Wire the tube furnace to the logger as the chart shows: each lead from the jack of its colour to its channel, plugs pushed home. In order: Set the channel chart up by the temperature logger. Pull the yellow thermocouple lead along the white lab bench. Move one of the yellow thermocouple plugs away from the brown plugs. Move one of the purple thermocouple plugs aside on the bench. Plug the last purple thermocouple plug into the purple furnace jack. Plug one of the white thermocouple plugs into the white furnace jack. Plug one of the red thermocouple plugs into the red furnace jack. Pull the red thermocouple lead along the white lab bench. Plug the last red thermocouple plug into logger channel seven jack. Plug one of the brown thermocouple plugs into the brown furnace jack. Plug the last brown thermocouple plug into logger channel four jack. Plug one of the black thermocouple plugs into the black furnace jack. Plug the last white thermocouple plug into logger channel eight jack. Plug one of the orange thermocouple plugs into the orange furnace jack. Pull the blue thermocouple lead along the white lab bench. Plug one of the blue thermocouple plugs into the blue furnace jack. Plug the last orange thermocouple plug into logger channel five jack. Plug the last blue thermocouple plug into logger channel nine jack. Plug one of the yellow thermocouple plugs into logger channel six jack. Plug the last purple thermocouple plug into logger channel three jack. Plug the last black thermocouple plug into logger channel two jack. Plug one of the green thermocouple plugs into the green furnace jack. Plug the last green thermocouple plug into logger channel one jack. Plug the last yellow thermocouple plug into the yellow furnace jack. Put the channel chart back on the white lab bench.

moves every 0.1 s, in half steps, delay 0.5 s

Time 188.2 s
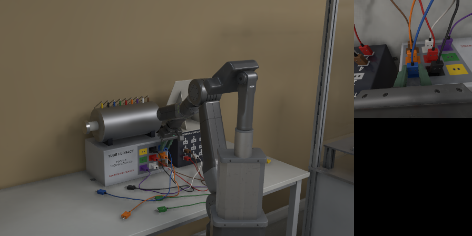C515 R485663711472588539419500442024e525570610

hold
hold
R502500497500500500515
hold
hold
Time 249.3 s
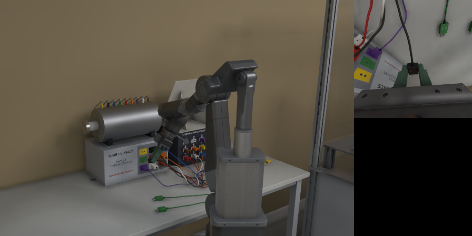C515 R477657668450586495510501401024e534563593

R594494585501544498500
R595498583501544498500
R597500585501544498500
R598502590501544498500
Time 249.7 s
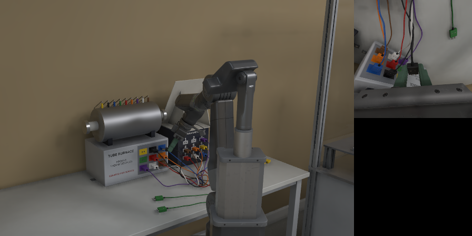C515 R497652685450586510481500402024e538563594

R594506595501546498500
R585512598501546498500
R555526594501540498500
R524540586503532500500
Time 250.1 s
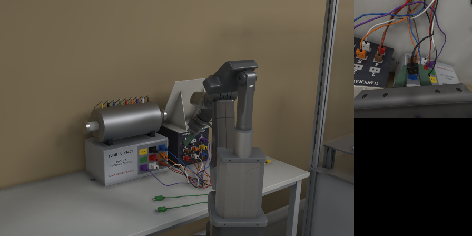C515 R518652703456586525451500413024e541565602

R493542569503522500500
R474532550
R471518531501504498500
R480510518500502500500
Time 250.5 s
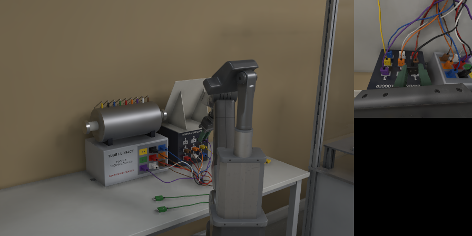C515 R535655723467587537426500433024e543570615

R491502509
hold
hold
hold
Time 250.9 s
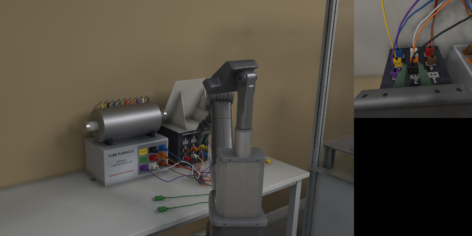C515 R532662735471587541419501441024e541575625

R500498497
hold
R498498496
hold
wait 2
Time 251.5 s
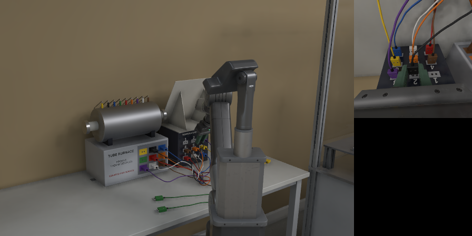C515 R531662736471587541419501441024e540576626

R498500499
R498502499
R497504498
R497502500
R496500502
R495498504
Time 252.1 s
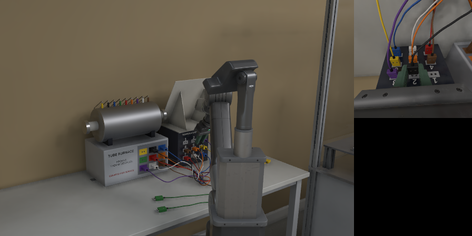C515 R530662736471587541419501441024e540576626

R494498505
R493498507
R495498506
hold
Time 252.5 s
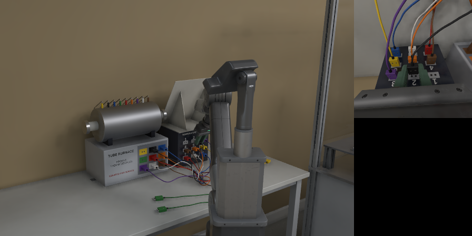C515 R530663737471587541419501441024e540576627

hold
hold
hold
R497500500500500500500
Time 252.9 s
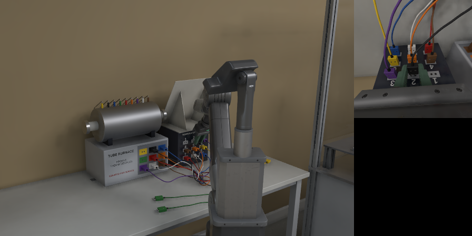C515 R529663738471587541419501441024e539577628

R493502503
R492502504
R493502507
R491502509
R491500509
R490500510
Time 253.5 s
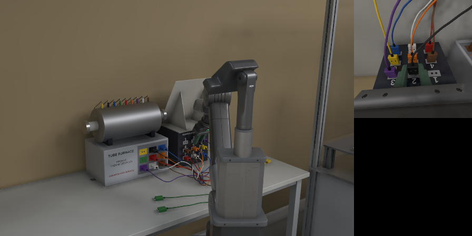C515 R528663739471587541419501442024e539577628

R489500512
R489500512
hold
hold
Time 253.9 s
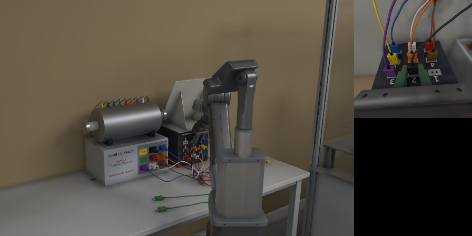C515 R528663740472587541419501442024e539578629

R497500500
R501500496
R502500494
hold
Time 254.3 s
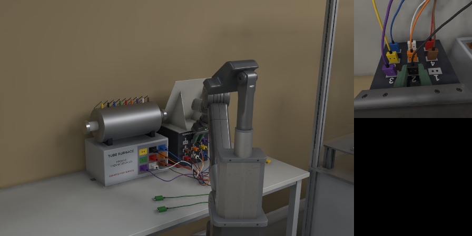C515 R527663741472587540419501442024e538578631

hold
R500498497500500500500
hold
hold
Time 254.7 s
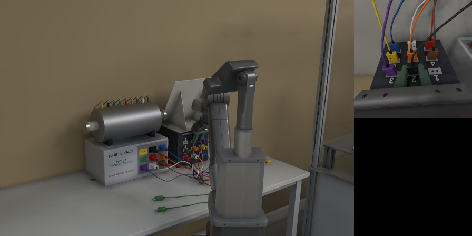C515 R527663741472586541419501442024e539578630

hold
hold
hold
hold
hold
R501498498500500500515
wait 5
R501496496
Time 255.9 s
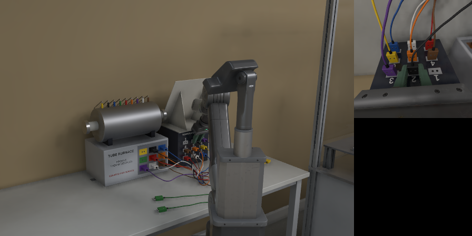C515 R527663741472586542418501442024e539578630

R503488490500496500500
R505476479500494500500
R499460460500490500500
R483448438500486500500
R459452414500480500500
R442466396500478500500
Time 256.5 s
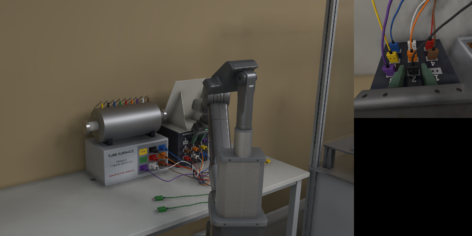C515 R527663740471586541419501442039e539577629

R431480391500476500500
R426488395498476499500
R425492399497476500500
R424492401499478502500
